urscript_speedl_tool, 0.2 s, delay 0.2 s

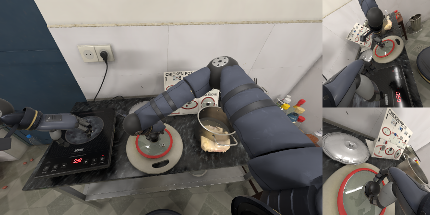R -37 506 347, 0 100 0, 60 0 80, 42, tips 15 19 124, 24 76 125, 6 76 125, -10 42 57, -22 41 51. L -320 405 255, 0 100 0, -84 1 -55, 60, tips 15 -10 125, 21 -84 125, 4 -84 125, -12 -85 122, -27 -87 109. Base. Head -18 43. Camera 578, 0 68 73, 100 0 0

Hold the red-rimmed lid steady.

speedl(in_tool([-0.002, 0.003, 0.003, 0.00, -0.01, -1.97]), a=5) # right
rq_move(126) # right
set_thumb([0.000, 0.000, 0.000]) # right
set_index([0.000, 0.000, 0.000]) # right
set_middle([0.000, 0.000, 0.000]) # right
set_ring([0.000, 0.009, 0.016]) # right
set_little([0.000, 0.000, 0.000]) # right
speedl(in_tool([0.000, 0.000, 0.000, 0.00, 0.00, 0.00]), a=5) # left
rq_move(96) # left
set_thumb([0.000, 0.000, 0.000]) # left
set_index([0.000, 0.000, 0.000]) # left
set_middle([0.000, 0.000, 0.000]) # left
set_ring([0.000, 0.000, 0.000]) # left
set_little([0.000, 0.000, 0.000]) # left
set_base([0.000, 0.000, 0.00])
set_head([0.00, 0.00])
